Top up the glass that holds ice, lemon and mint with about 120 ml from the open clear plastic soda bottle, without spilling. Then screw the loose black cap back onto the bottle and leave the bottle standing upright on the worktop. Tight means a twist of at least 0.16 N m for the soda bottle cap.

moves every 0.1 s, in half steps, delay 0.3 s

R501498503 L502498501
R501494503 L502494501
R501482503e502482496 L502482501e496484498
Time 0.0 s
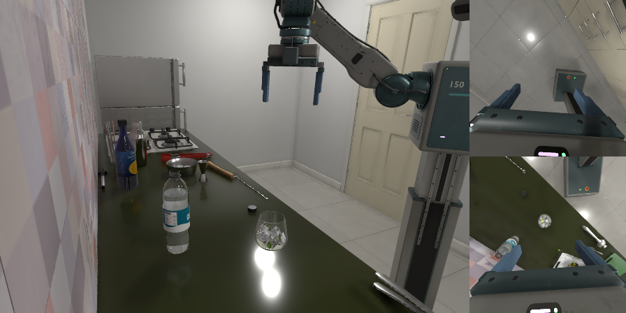C517 R535522425500600500594500465110e553453513 L742548347500600500406500535110e789438400

R504464502e502464496 L503466503e498468499
R504446502e503448497 L503448503e498452499
R503436503e504438495 L503436503e498444504
R503434503e504438495 L503434503e497442503
R503438503e503440497 L501438503e497442501
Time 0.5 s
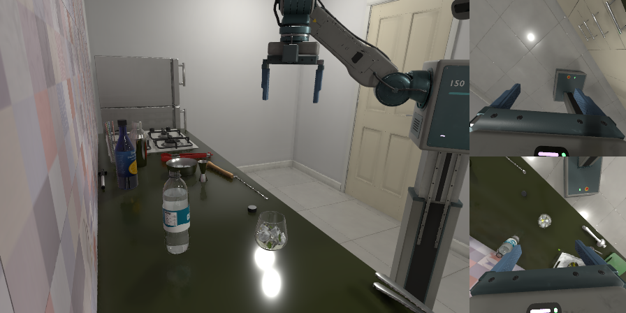C517 R535520425500600500594500465110e553451513 L742546347500600500406500535110e789436401

R501440503e502440496 L501442503e496444498
R502444501e500442496 L502446501e497446497
R502444501e500444496 L502446501e497446497
R504444502e502444496 L502446501e497446497
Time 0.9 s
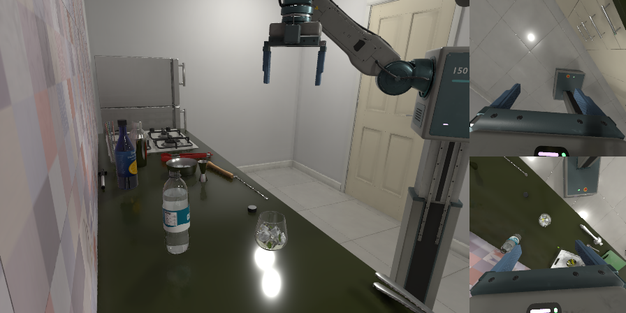C517 R536510425500600500594500465110e554442513 L742536347500600500406500535110e789426402

R503444503e499446497 L501446503e497446497
R503450503e497448497 L503450503e496448494
R503462503e495458498 L503462503e498456490
hold
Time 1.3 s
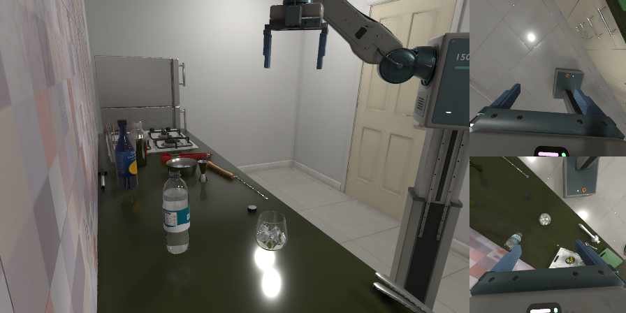C517 R535501425500600500594500465110e554433513 L742527347500600500406500535110e789417401

hold
hold
hold
hold
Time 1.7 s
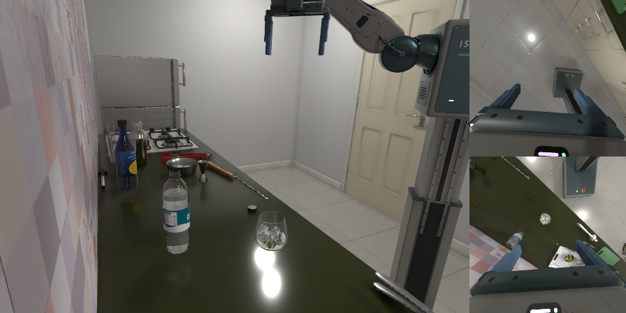C517 R536494425500600500594500465110e553426513 L742521347500600500406500535110e789410401

hold
hold
R501498503
R495502502499496502500
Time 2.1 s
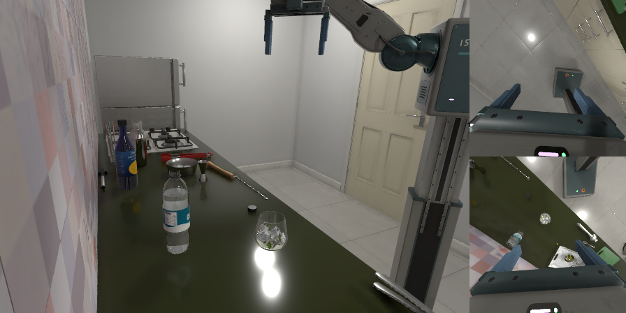C517 R536494425500600500594500465110e553426513 L742521347500600500406500535110e789410400

R484510502500492504500
R472520503499486508500
R459532503499480513500
R447542505498472514500
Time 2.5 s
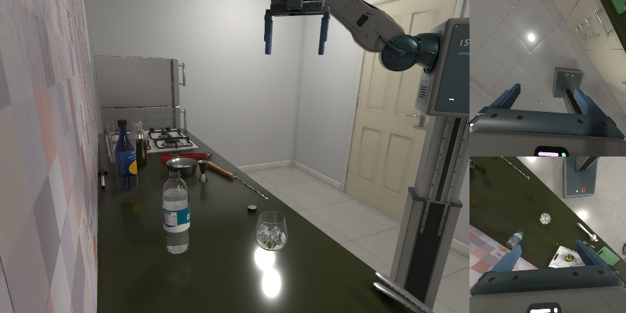C517 R535494425500600500594500465110e553426513 L742521347500600500406500535110e789410400

R437552504498466519500
R426560504499460522500
R418570502501456527500
R411578502502452529500
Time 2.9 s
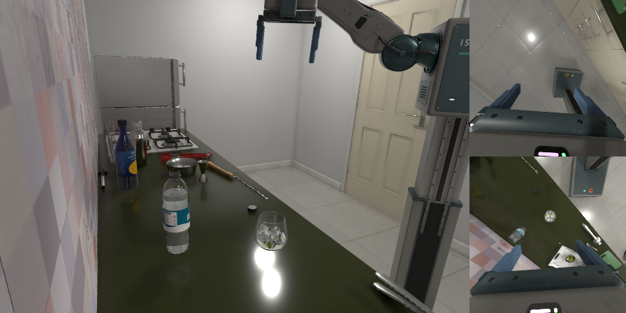C517 R529499425494600499597506475110e550431514 L742521347500600500406500535110e789410400

R410584501504448535500
R408590500505444537500
R408594500509440539500
R410598499512438542500
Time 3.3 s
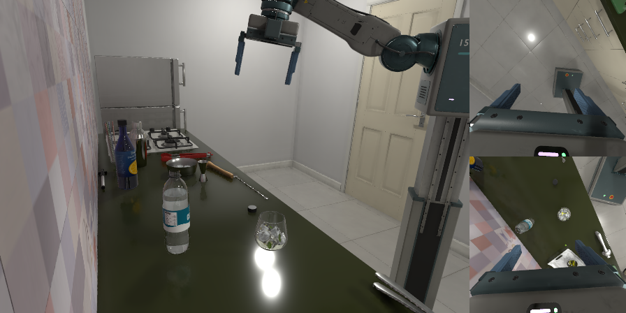C517 R516510425482598496598518498110e543443515 L742521347500600500406500535110e789410400

R415600499515436544500
R422602498518436548500
R430600499520436548500
R441598500524438550500e497656525
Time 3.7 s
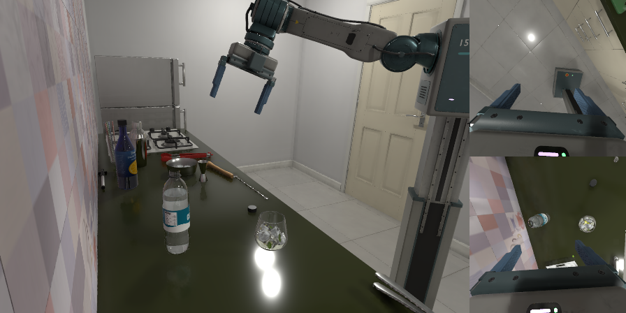C517 R500526425464593491588537531110e536461518 L741521347500600500406500535110e789410400

R451594502527440552500e505658524 L504498502
R460590502531442553500
R472586505533446554500
R483580503533450552500
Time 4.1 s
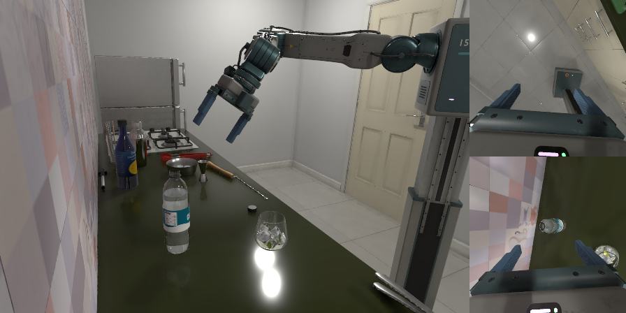C517 R488543424446582484559551563110e533485521 L741521347500600500406500535110e789410400

R493572506534454551500
R503566503535460549500
R511558505536464547500
R517554506535468544500
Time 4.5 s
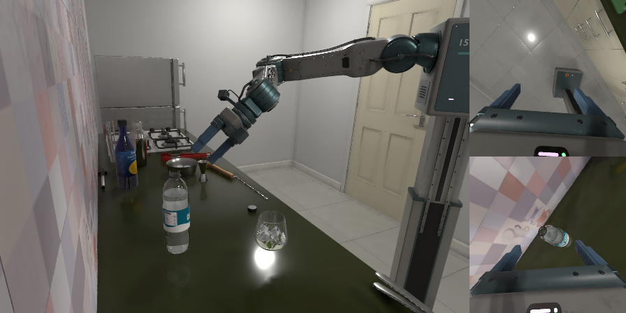C517 R481558424429567477520549585110e536507524 L741520347500600500406500535110e789410400

R519546506534472542500
R522540505531476538500
R524532504528480535500
R524526504526484529500
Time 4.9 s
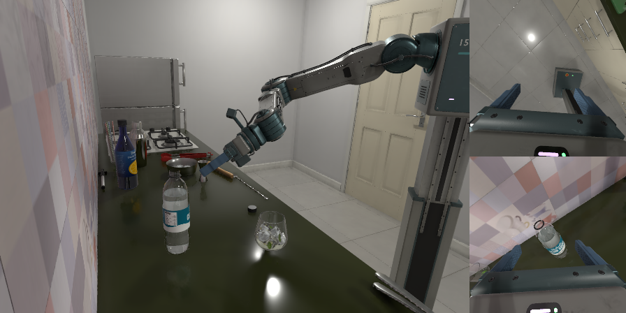C517 R482569424419552473489532594110e543526527 L741521347500600500406500535110e789410400

R523520504522486525500
R518514504516490518500
R514510502511492514500
R510504502507496508500
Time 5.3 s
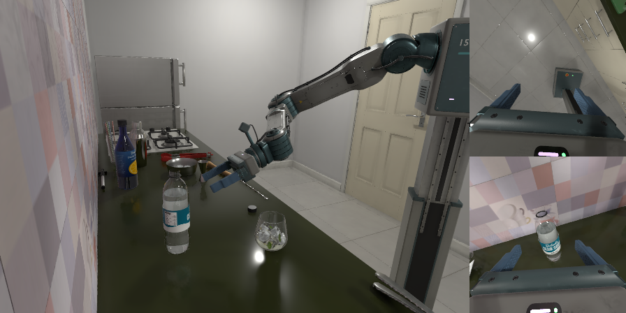C517 R486576425413540470472511595110e551540529 L742521347500600500406500535110e789410400

hold
hold
hold
hold
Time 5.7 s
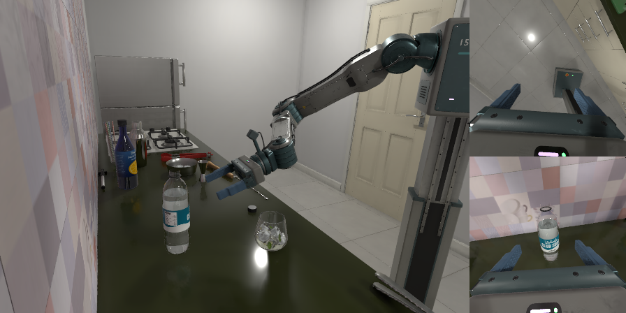C517 R488578425412535469467501594110e555545530 L742521347500600500406500535110e789410400

hold
hold
R503494503
hold
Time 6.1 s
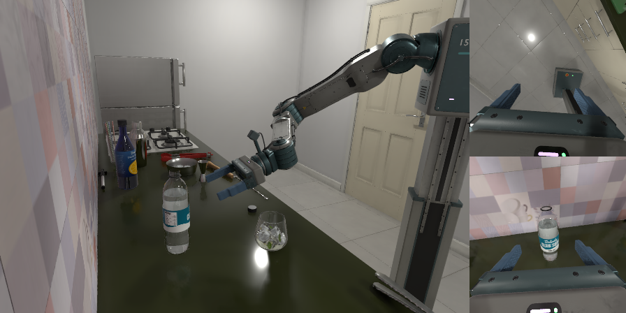C517 R488578425412535469467500594110e555545530 L742521347500600500406500535110e789410400

hold
hold
R490506498500500500487
R473518492
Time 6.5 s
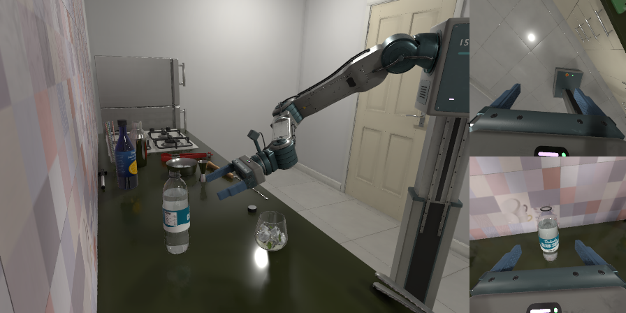C517 R488578425412535469467500594110e555545530 L742521347500600500406500535110e789410400

R444536484
R418550476
R404556470
R402554469
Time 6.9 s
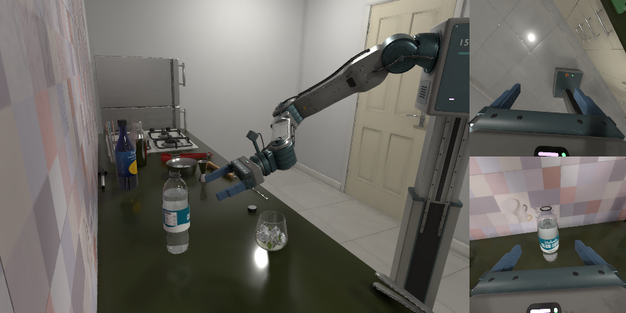C517 R487579424412535469467500594110e555546529 L742521347500600500406500535110e789410400

R408544470
R417532474
R439520479
R460510486
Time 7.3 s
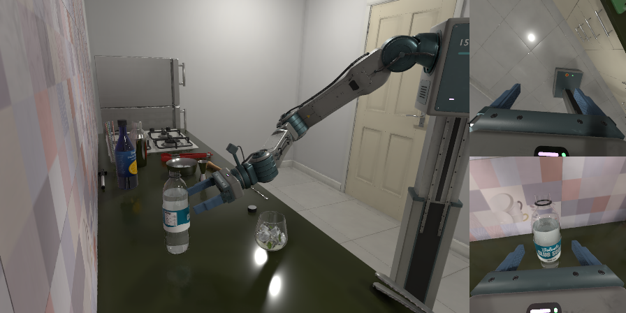C517 R472588420412535469467500594097e559555518 L742521347500600500406500535110e789410400

R481504494
R492498499
hold
hold
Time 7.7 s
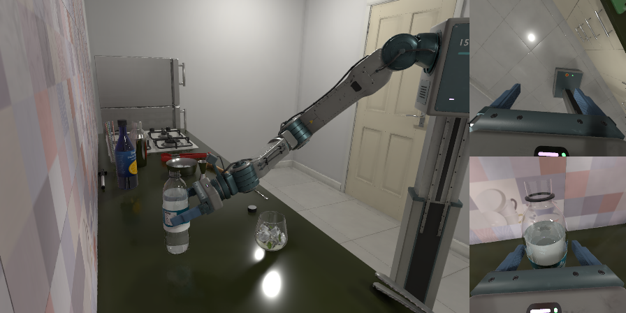C517 R460593416412535469467500594097e559559508 L741521347500600500406500535110e789410400

hold
R502496501500500500493
hold
hold
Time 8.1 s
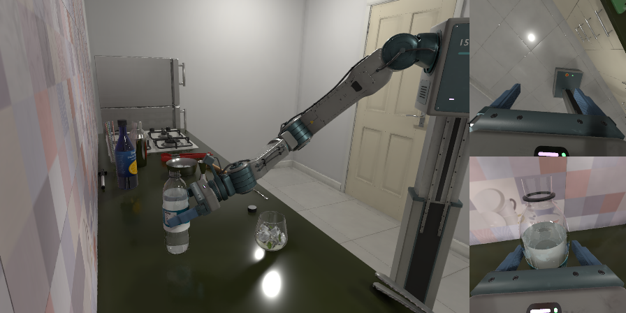C517 R459593415412535469467500594097e559559506 L742521347500600500406500535110e789410400

R501496503499500502504
R501496503499500502493
hold
hold
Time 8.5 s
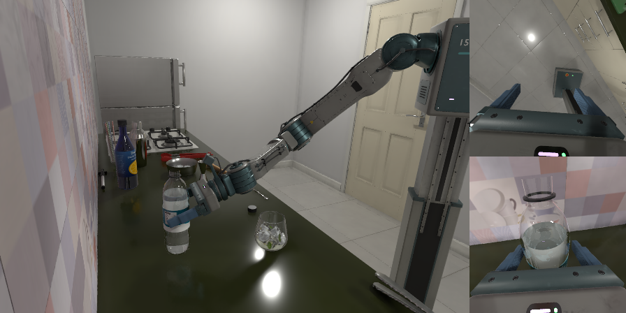C517 R459593415412535469467500594091e559559506 L742521347500600500406500535110e789410400

hold
R504496502500500500493
hold
R504496502500500500493
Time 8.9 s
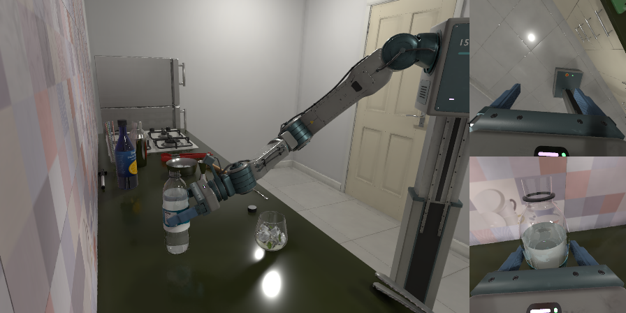C517 R459593415411534469467500594084e559559506 L742521347500600500406500535110e789410400

hold
R502496501500500500493
hold
R501498503500500500493
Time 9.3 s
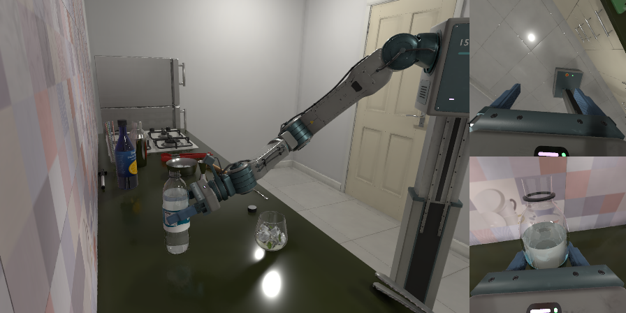C517 R459593415411534469467500594070e559559506 L742521347500600500406500535110e789410400

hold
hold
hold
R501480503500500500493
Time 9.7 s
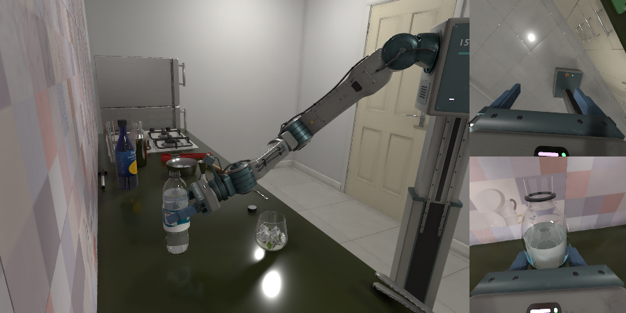C517 R459593415411534469467500594063e559560506 L742521347500600500406500535110e789410400

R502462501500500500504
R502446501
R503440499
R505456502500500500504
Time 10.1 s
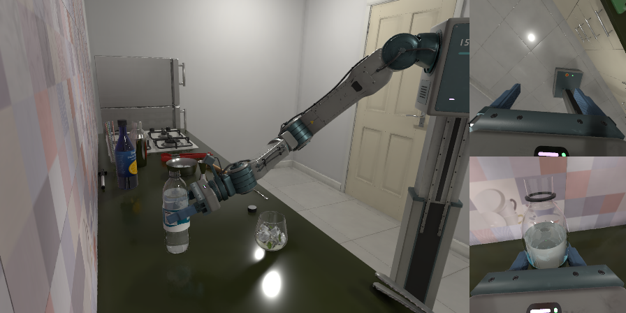C517 R459593415411534469467500594063e559559506 L742521347500600500406500535110e789410400

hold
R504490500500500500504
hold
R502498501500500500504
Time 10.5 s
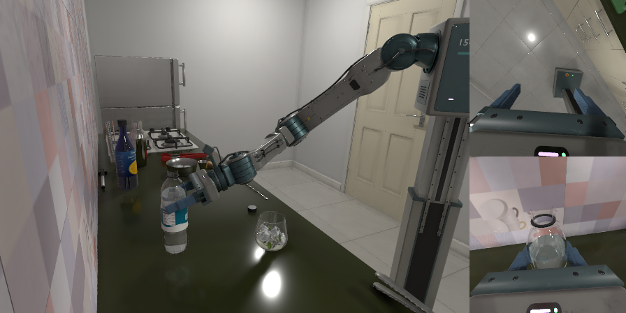C517 R459585415411534469467500594065e556556509 L741520347500600500406500535110e789410400

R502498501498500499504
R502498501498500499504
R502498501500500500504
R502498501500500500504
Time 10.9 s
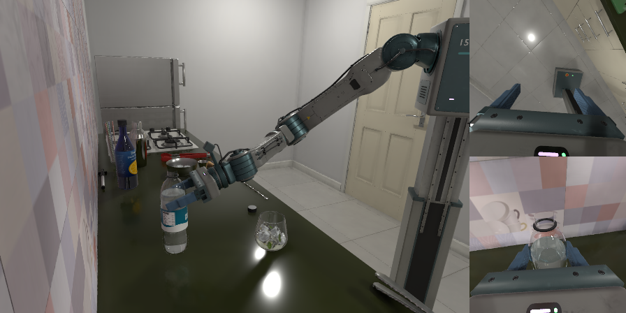C517 R459584415411534469467499594068e555555509 L742521347500600500406500535110e789410400

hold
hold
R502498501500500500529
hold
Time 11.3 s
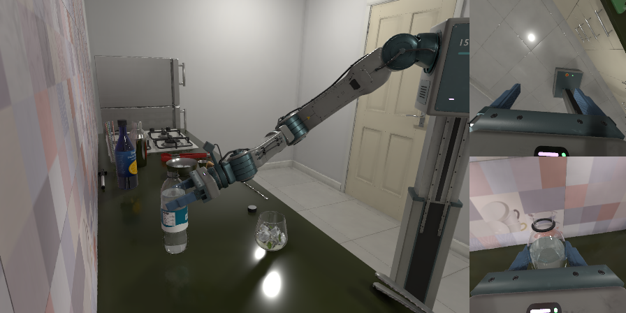C517 R459584415411534469467500594064e555555509 L742521347500600500406500535110e789410400

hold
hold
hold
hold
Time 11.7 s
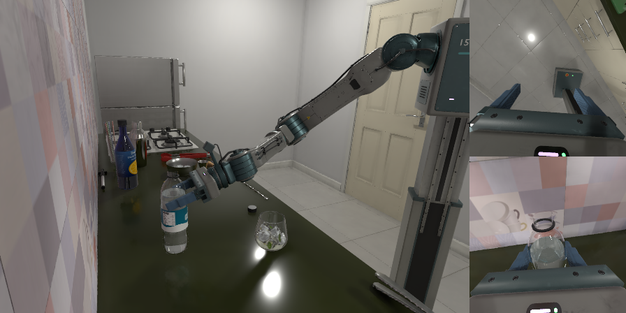C517 R459584415411534469467500594067e555555509 L742521347500600500406500535110e789410400

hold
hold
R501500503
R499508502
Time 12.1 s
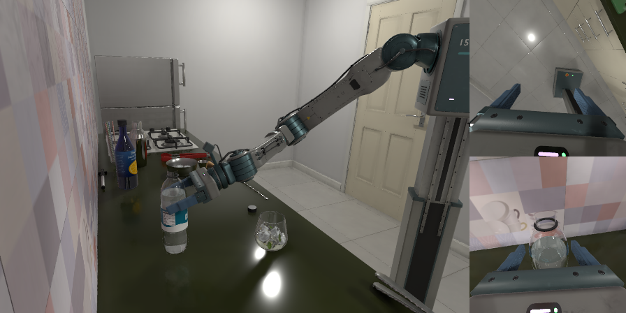C517 R459584415412535469467500594093e556555509 L741521347500600500406500535110e789410400

R497520501
R496534498
R495538498
R494536499
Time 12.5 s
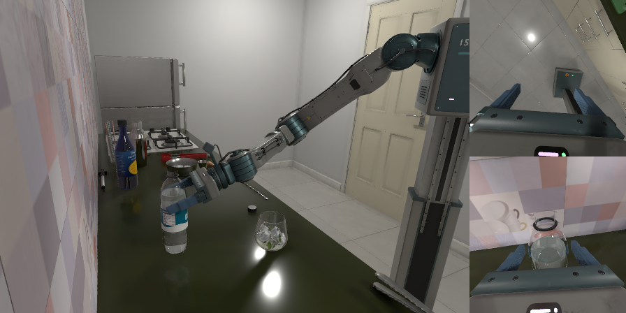C517 R459585415411535469467500594093e556556509 L742521347500600500406500535110e789410400

R496524500
hold
hold
hold
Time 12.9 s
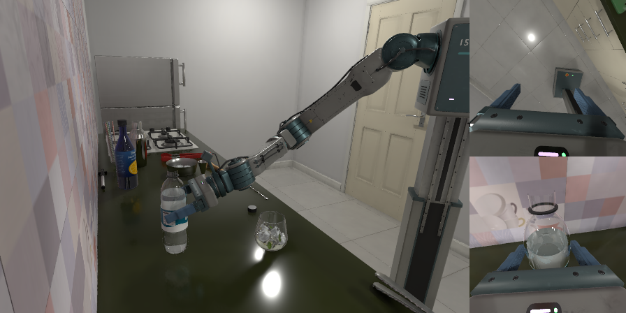C517 R458590415412535469467500594093e558559506 L742521347500600500406500535110e789410400

hold
R504496502500500500493
hold
hold
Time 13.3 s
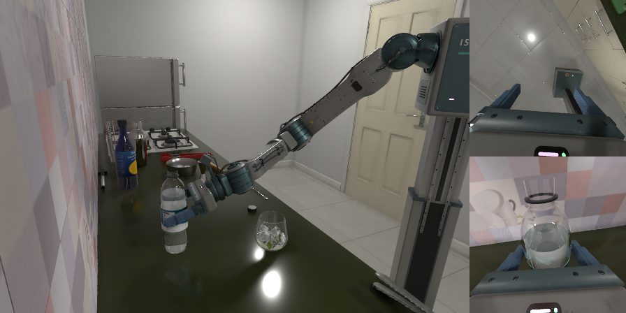C517 R457593415411535469467500594093e558559505 L742521347500600500406500535110e789410400

R502498501500500500504
hold
R502496501500500500493
hold
